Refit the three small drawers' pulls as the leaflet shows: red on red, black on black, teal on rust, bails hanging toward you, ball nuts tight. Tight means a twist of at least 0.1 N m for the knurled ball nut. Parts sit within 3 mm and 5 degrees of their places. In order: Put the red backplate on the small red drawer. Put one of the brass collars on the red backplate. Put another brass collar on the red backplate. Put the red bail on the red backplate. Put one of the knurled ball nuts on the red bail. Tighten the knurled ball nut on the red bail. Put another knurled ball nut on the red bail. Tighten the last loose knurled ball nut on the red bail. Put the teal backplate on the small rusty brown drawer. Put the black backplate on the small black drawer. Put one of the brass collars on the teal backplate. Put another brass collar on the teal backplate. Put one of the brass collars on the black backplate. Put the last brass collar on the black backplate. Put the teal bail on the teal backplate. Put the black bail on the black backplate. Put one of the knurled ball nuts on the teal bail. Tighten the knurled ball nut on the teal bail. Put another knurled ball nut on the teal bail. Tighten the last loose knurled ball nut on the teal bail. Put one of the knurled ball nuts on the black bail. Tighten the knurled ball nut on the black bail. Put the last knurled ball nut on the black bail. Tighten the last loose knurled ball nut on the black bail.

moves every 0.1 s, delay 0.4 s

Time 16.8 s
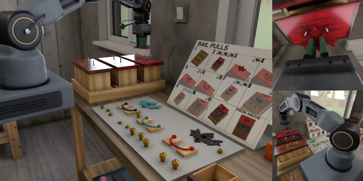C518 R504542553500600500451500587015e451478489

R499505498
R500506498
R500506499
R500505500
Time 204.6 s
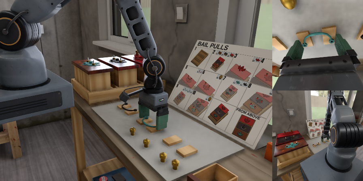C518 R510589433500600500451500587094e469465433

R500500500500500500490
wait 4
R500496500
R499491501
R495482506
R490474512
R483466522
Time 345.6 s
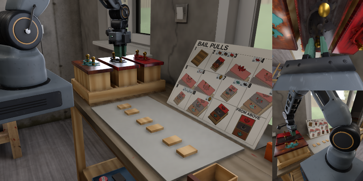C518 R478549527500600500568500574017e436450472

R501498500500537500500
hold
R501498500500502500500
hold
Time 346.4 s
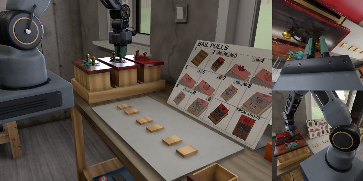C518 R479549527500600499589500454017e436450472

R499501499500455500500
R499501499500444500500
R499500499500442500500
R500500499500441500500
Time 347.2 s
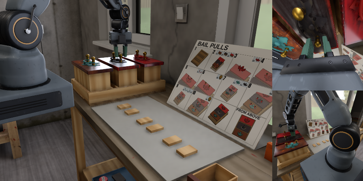C518 R478549526500600500593500536029e436450472

R500500500500441500500
R500500500500442500500
R500500500500442500500
R500500500500441500500
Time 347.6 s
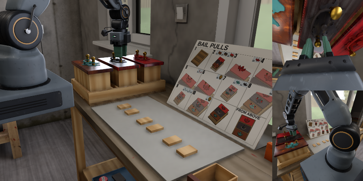C518 R479549526500600500545500589029e436450472

R500500500500441500500
R499500500500442500500
R499500500500442500500
R500500500500441499500
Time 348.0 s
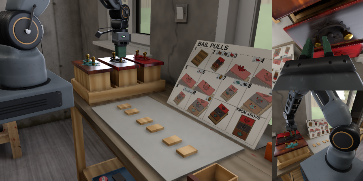C518 R478549526500600500453500589029e436450472

R501500500500441499500
R500500500500442500500
R500500500499442500500
R500500500500442500500
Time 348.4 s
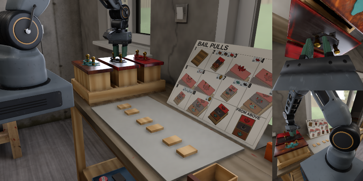C518 R478549526500600500403500524029e436450472

R500500500500442500500
R500500500500441500500
R500500500500441500500
R500500500500442500500
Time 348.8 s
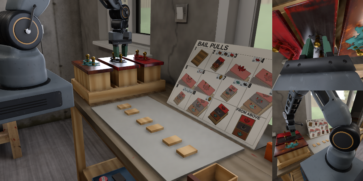C518 R478549526500600500417500444029e436450472

R501500499500442500471
R500500500500442500500
R500500500500446500500
R500500500500465500500
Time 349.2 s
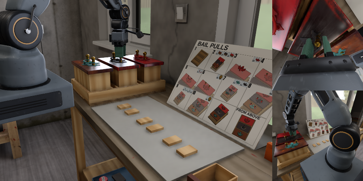C518 R478549527500600500487500401029e436450472

R500500500500486500500
hold
hold
hold
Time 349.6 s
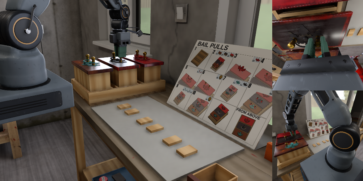C518 R478549526500600500562500421018e436450472

hold
R500500500500525500500
R500500500500550500500
R500500500500561500500
R500500500500561500500
R500500500500562500500
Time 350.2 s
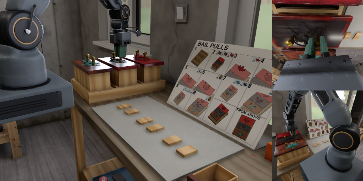C518 R478549526500600500566500424017e436450472

R500499500500562500500
R501500500500562500500
R501500499500563500500
R501500499500563500500
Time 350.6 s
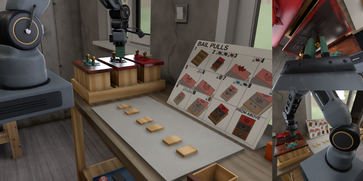C518 R478549527500600500481500402017e436450472

R500500499500563500500
R500500499500562500500
R500500499500561500500
R500500499500562500500
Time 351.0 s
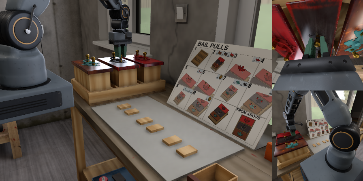C518 R478549527500600500411500454017e436450472

R500500499500562500500
R500500499500563500500
R500500499500563500500
R499500500500562500500
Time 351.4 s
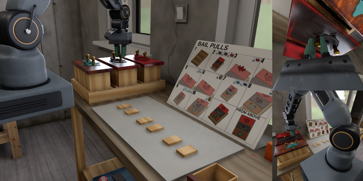C518 R479549527500600500405500530017e436450472

R499500500500562500500
R499500500500563500500
R500500500500562500500
R500500500500562500500
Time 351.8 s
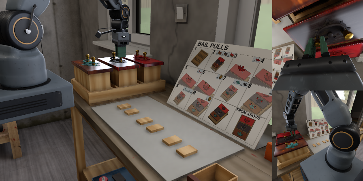C518 R479549527500600500465500594017e436450472

R499500500501562500515
R499500500501562500512
R500500500500554500500
R500500500500512500500
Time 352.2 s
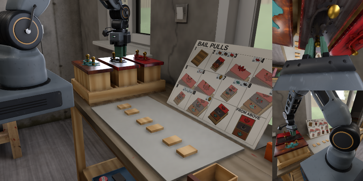C518 R479549526500600500560500580017e436450472

R500500500500467500500
R500500500500443500500
R500500501500438500500
R500500501500437500500
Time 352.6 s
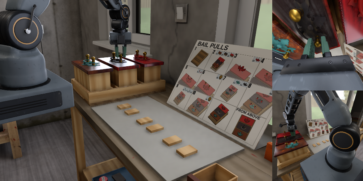C518 R479549526500600500598500518023e436450472

R500500500500438500500
R500500500500438500500
R500500500500437500500
R500500500500437500500
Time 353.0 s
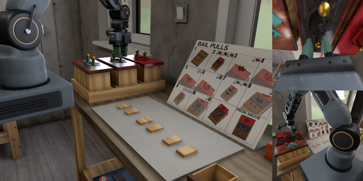C518 R478549527500600500568500573029e436450472

R500500500500437500500
R500500499500438500500
R500500499500439500500
R501499500500438500500
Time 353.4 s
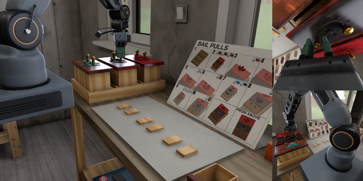C518 R478549527500600500485500599029e436450472

R501499500500437500500
R500500500500438499500
R500500500500439499500
R500500500500438500500
